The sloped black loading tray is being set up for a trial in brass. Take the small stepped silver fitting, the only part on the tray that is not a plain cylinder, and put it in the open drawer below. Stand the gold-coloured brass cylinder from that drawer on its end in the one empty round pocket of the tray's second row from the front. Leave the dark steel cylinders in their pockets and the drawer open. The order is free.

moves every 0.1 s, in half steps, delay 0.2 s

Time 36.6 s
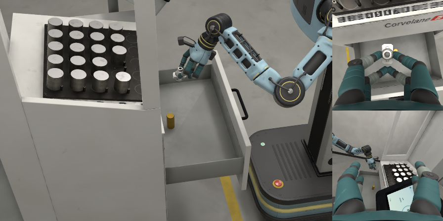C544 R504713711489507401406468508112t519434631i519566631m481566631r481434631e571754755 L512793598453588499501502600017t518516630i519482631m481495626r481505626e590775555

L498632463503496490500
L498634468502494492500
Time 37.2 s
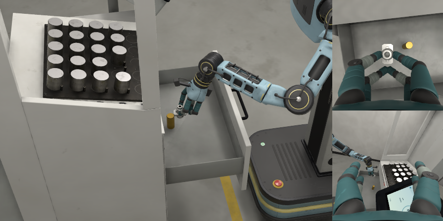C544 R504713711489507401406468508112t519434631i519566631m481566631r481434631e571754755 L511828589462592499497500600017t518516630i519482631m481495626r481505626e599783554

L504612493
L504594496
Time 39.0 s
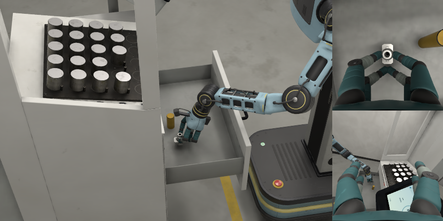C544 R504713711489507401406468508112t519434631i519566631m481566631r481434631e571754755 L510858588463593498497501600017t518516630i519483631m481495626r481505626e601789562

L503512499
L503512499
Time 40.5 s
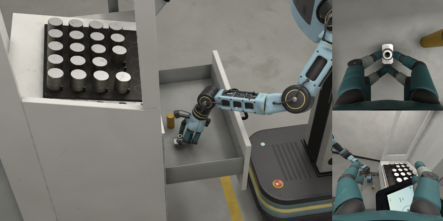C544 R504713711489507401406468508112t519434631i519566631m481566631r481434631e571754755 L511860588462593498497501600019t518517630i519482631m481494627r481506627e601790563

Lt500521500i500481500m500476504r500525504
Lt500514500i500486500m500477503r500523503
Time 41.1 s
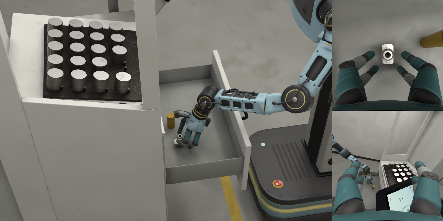C544 R504713711489507401406468508112t519434631i519566631m481566631r481434631e571754755 L510860588462593498497501600055t518536630i519465631m481471630r481529630e601789563

hold
L503496499m500499500r500501500
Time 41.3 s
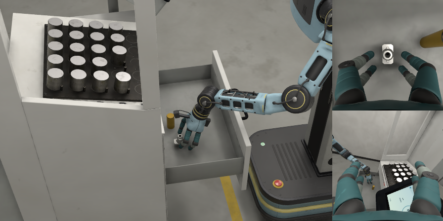C544 R504713711489507401406468508112t519434631i519566631m481566631r481434631e571754755 L510860588462593498497501600055t518536631i519464631m481465631r481535631e601790563

L503494499
L501484498
L500470500
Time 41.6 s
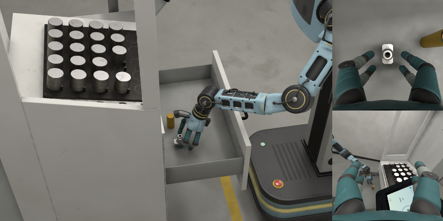C544 R504713711489507401406468508112t519434631i519566631m481566631r481434631e571754755 L510860588462593498497501600055t518536631i519464631m481465631r481536631e601790562

L500446504
L496422512
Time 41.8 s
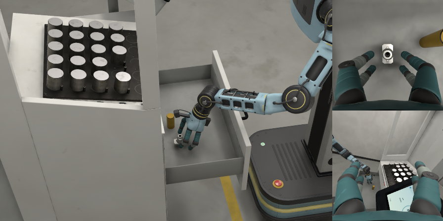C544 R504713711489507401406468508112t519434631i519566631m481566631r481434631e571754755 L511860588462593498497501600055t518536631i519464631m481465631r481536631e601789562

L492408529501504503500
L484408550501508507500
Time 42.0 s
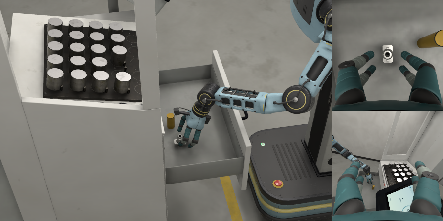C544 R504713711489507401406468508112t519434631i519566631m481566631r481434631e571754755 L510857588462593498497501600055t518536631i519464631m481464631r481536631e601789561

L478428570501512512500e475492514
L471458584502514514500e472496528
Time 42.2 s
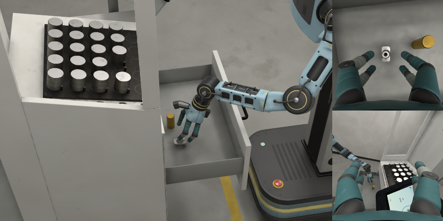C544 R504713711489507401406468508112t519434631i519566631m481566631r481434631e571754755 L510848590462592499497500600055t518536631i519464631m481464631r481536631e601788560

L474488583503516517500
L476506573503516517500
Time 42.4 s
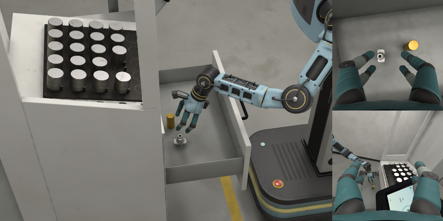C544 R504713711489507401406468508112t519434631i519566631m481566631r481434631e571754755 L508841595459591500500500600055t518536631i519464631m481464631r481536631e599787561

L486518554503514517500
L494524535502512514500
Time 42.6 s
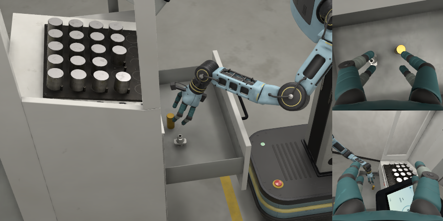C544 R504713711489507401406468508112t519434631i519566631m481566631r481434631e571754755 L505839603455589502505500600055t518536631i519464631m481464631r481536631e597787564

L498522517502508510500
hold
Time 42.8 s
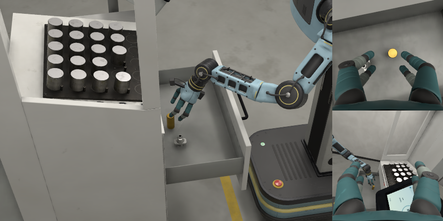C544 R504713711489507401406468508112t519434631i519566631m481566631r481434631e571754755 L503840608451587505509500600055t518536631i519464631m481464631r481536631e596788566

L502504501
hold
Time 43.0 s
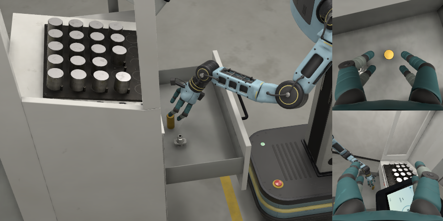C544 R504713711489507401406468508112t519434631i519566631m481566631r481434631e571754755 L503842610448585506512500599055t518536631i519464631m481464631r481536631e597789567

hold
hold
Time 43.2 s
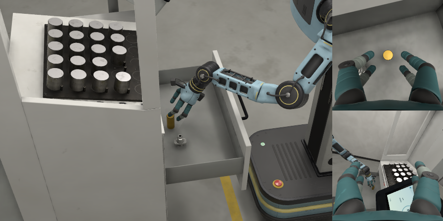C544 R504713711489507401406468508112t519434631i519566631m481566631r481434631e571754755 L503843611448585507513500599055t518536631i519464631m481464631r481536631e597789567

hold
L501500498
hold
L501500498
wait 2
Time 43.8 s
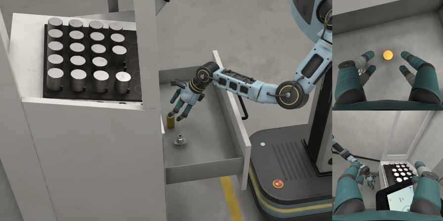C544 R504713711489507401406468508112t519434631i519566631m481566631r481434631e571754755 L502843611448585507513500599055t518536631i519464631m481464631r481536631e597789567

L501520498
L498542499
L497560501
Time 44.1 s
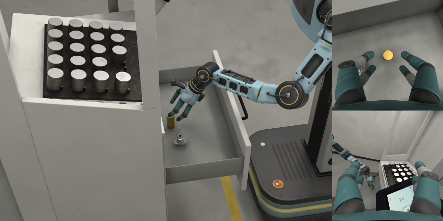C544 R504713711489507401406468508112t519434631i519566631m481566631r481434631e571754755 L502843611448585507513500599055t518536631i519464631m481464631r481536631e597789567

L497562501
L502552501
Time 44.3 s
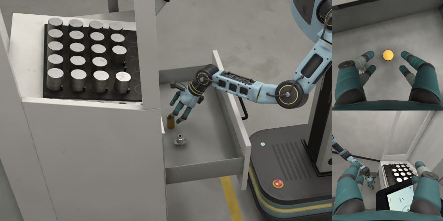C544 R504713711489507401406468508112t519434631i519566631m481566631r481434631e571754755 L502847611448585507513499599055t518536631i519464631m481464631r481536631e597790568

L503540499
L503522499
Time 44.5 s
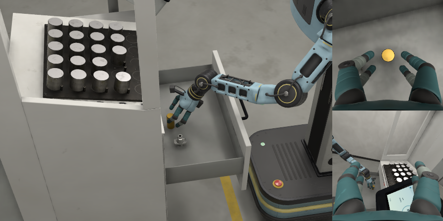C544 R504713711489507401406468508112t519434631i519566631m481566631r481434631e571754755 L501853611448585507513500599055t518536631i519464631m481464631r481536631e597790571

hold
hold
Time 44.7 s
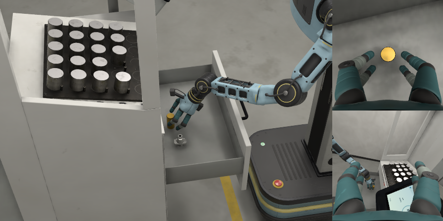C544 R504713711489507401406468508112t519434631i519566631m481566631r481434631e571754755 L502856611448585507513499599055t518536631i519464631m481464631r481536631e597791572

hold
L503498499t500494500i500506500m500506500r500494500
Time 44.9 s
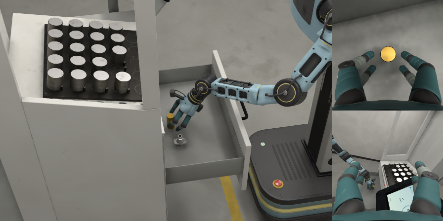C544 R504713711489507401406468508112t519434631i519566631m481566631r481434631e571754755 L502857611448585507513500599055t518536631i519464631m481464631r481536631e597791573

Lt500488500i500512500m500512500r500488500
Lt500488500i500512500m500512500r500488500
Lt500487500i500512500m500512500r500488500
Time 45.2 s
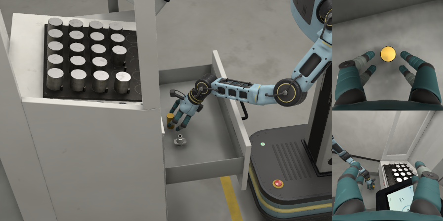C544 R504713711489507401406468508112t519434631i519566631m481566631r481434631e571754755 L502857611448585507513500599053t518535631i519465631m481465631r481535631e597791573

Lt500488500i500512500m500512500r500487500
Lt500497500i500510500m500505500r500494500
